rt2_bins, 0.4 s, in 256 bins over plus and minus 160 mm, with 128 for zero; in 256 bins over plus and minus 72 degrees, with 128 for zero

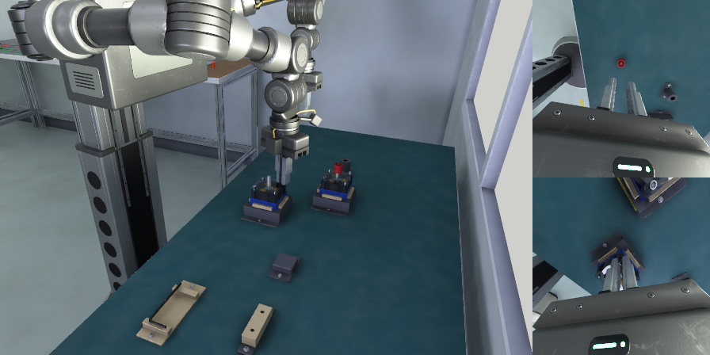R 497 -18 85, 0 0 -100, 96 -28 0, 7. L 387 304 147, 0 0 -100, 100 -3 0, 20. Base. Camera 864 -739 515, -44 77 -47, 86 50 1

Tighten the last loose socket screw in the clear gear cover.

0 128 128 128 128 128 128 204 128 128 128 128 128 128 209 128 128 128
